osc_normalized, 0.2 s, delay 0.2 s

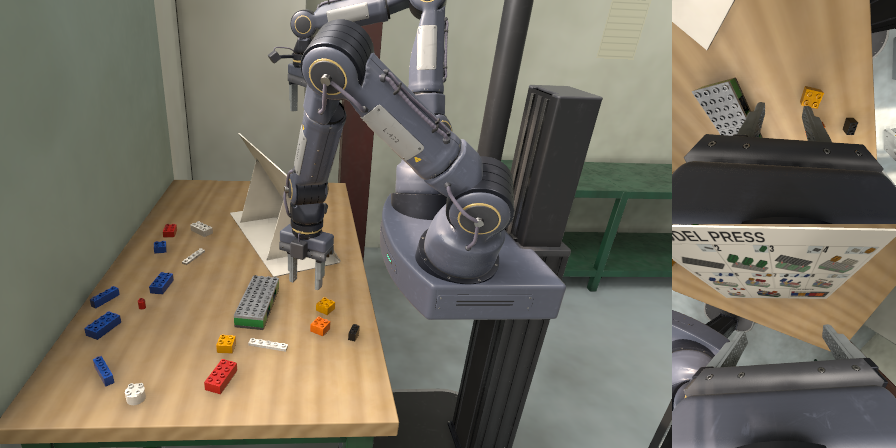R 367 -367 1161, 0 0 -100, 48 -88 0, 110. L 360 41 869, 0 -1 -100, -88 48 0, 54. Base. Camera 377 935 1439, -8 -90 -43, -100 7 4

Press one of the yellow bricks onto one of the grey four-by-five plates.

[0.000, 0.000, 0.000, 0.000, 0.000, 0.000, -1.00, -0.080, 0.023, -0.029, -0.001, -0.001, -0.052, 0.02, 0.000, 0.000, 0.000]
